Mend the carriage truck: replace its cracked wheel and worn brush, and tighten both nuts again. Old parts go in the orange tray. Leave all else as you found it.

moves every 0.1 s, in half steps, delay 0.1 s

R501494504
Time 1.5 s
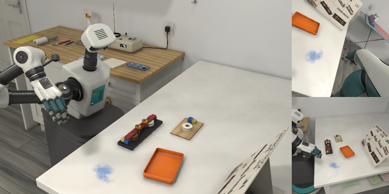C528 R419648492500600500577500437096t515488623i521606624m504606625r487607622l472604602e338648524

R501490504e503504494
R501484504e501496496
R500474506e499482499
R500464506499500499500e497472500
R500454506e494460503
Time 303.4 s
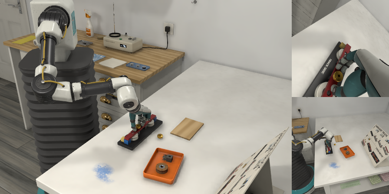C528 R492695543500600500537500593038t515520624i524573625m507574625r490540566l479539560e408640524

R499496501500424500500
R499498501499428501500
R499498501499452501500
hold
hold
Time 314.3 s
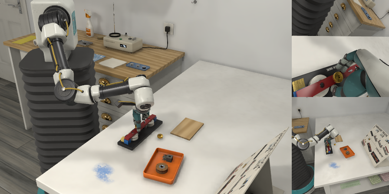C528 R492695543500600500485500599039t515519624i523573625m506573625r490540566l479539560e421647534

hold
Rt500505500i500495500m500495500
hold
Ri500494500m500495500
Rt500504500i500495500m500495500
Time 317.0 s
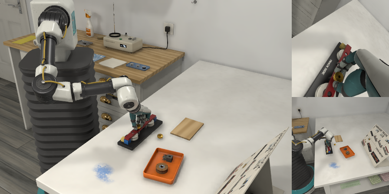C528 R492695543500600500554500584017t515530624i524562626m506562625r490542556l478542551e402635520

R500500500500542500500
R499500501500542500500
R499500501499542501500
R499500501497542500500
R499500501500542500500
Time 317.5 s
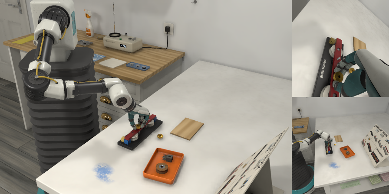C528 R492695543500600500580500560017t515530624i525561626m506562625r490543556l478542551e396631517

R499500501500540500500
R500500503500542500500
R500498503499542501500
R501498501500542500500
R501498501500542500500
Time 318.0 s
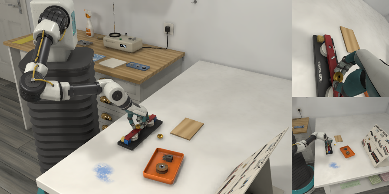C528 R492695543500600501595500530017t515530624i525561626m506562625r490543556l478542551e391635520

R500498503499542499500
R500498503497542500500
R499498501499542501500
R499498501499542501500
R500498503500542500500
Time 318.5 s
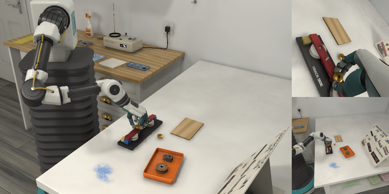C528 R492695543500600500600500495017t516530624i525561626m506562625r490543556l478542551e388647529

R500498503500542500500
R500498503500540500500
R500498503499540501500
R500498503499542501500
R500498503499542501500
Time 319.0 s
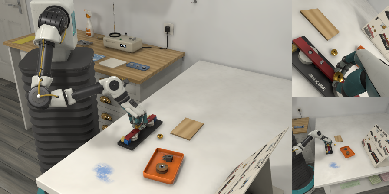C528 R492695543500600501592500462017t516530624i525561626m506562625r490543556l478542551e390660544

R499498501500542500500
R499498501500542500500t504521493i497487495
R500498503499542501500
R500498503499542501500
R500498503499540501500
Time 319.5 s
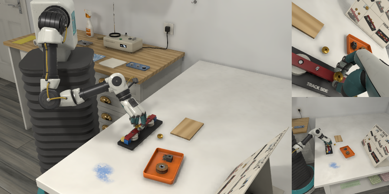C528 R492695543500600500573500432017t516530624i525561625m506562625r490543556l478542551e396668559

R500498503500540500500
R500498503500540500500
R500498503500542500500
R500498503499542501500
R500498503499542501500
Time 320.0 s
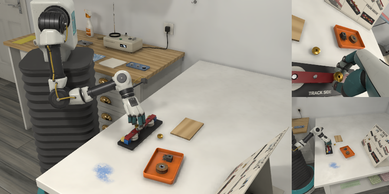C528 R492695543500600501546500411017t516530624i525561625m506561625r490543556l478542551e404671570

R500498503499542501500
R501498501500542500500
R501498501500540500500
R501498501500542500500
R501498501500540500500
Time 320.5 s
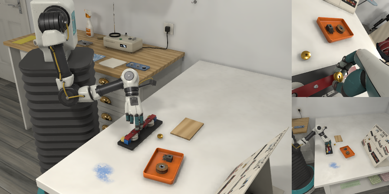C528 R492695543500600500513500401017t516530624i525561625m506561625r490543556l478542551e412672576

R501498501500526500500
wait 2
Rt503516495i498490497m500493497
Rt501505499i499497499m500498499
Rt500499500i500501500m500501500
Rt500497500i500503500m500503500
Rt500496500i500505500m500505500
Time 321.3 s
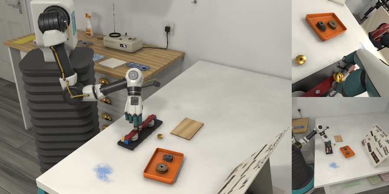C528 R492695543500600500502500400020t515528624i525563625m506563625r490543556l478542551e415671577

Rt500490500i500512500m500511500r500498504l501498502
R499498501t500490500i499509500l501497503
Rt500491500m500505500r500498507l500498505
Rt500499500r500500504
Rt500502500m500501501r500500502l500500503
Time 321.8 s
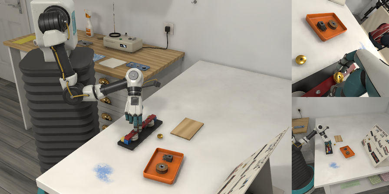C528 R492695543500600500502500400042t515516624i524573625m506573625r490541562l478539556e415671577

Rt500503500r500500502
Rl501500502
R499496501500496500500r500500502
R499496501500474500500r500500502l500500502
R499496501500446500500m501501500
R499498501500428500500m501501500r500499501
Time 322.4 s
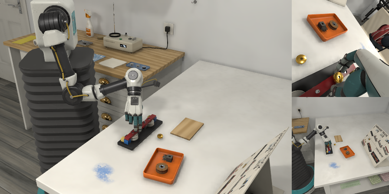C528 R492695543500600500512500401039t515519624i524573625m506573625r490541565l479539559e411672575

R499498501500424500500
R500496503500424500500
R500496503501424499500m499500500
R500496503501424499500
R500498503501424499500
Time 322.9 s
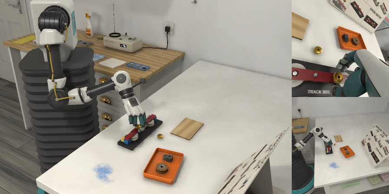C528 R492695543499600500568501427040t515519624i524573625m506574626r490540566l478539560e396668559

R500496503500426500500t500501500m500499500
R500498503500426500500
R500496503501426499500
R501496501501424499500
R501496501501424499500
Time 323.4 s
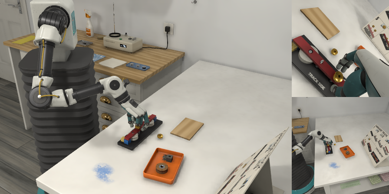C528 R491695543499600500598500481038t515520624i524573625m506573625r490540566l478539560e388651533

R501498501501424499500
R500498500503424500500
R501496499501426501500
R501498499500426500500
R503498500500426500500
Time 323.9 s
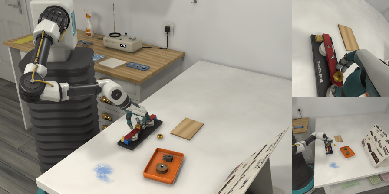C528 R491695543499600500591501542038t516520624i524574625m506573625r490540566l478539560e393631517

R501498501500424500500
R501498501501424501500
R500498503501424501500
R500498506501424501500
R500496506500422500500m500501500
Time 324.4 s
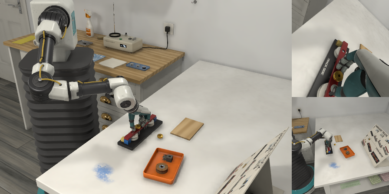C528 R491695543500600500549500587038t516520624i523574625m506573625r490540566l478539560e405638522

R500496503500424500500
R500496503500424500500
R500498503500428500500
R500498503499452501500
hold
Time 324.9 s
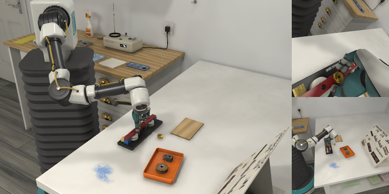C528 R492695543500600501489499599039t516520624i524574625m506574625r490540566l478539560e421647533

hold
R497496500
hold
hold
Rt499504500i500495500m500495500
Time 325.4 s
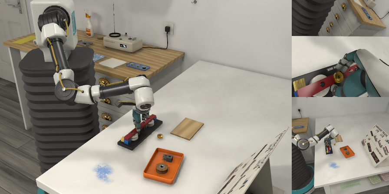C528 R491695543499600500485500599039t516520624i524574625m506574625r490540566l478539560e421648534

hold
Rt500504500i500495500m500495500
Rt500504500i500495500m500495500
Ri500495500m500495500
Rt500504500i500495500m500495500
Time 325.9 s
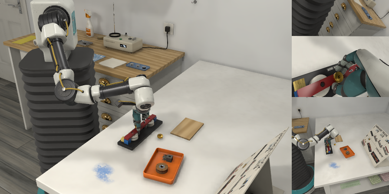C528 R492695543499600500485500599024t515526624i524565625m506566625r490540566l478539560e421648534

Rt500504500i500495500m500495500
Rt500504500i500499500m500499500
Rt500504499i500497499m500497499
Rt501512497i499494498m500494497r500501498l500501498
Rt502519494i498490497m500490496r500500497l501500497
Rt502520493i498489496m500489495r500500497l501501497
Rt502520493i498488496m499489495r500500497l501501497
R499498501500512500500r500500497
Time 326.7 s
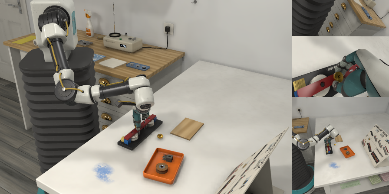C528 R492695543499600500485500599018t516530624i524562625m507563625r490540563l479540557e421648534

R499498501500524500500t501520494r500500497l500500498
R499498501499534499500m500490496r500500497l500500498
R499498501499534499500
R499498501500536500500r500501497l500501498
R500498500501536499500
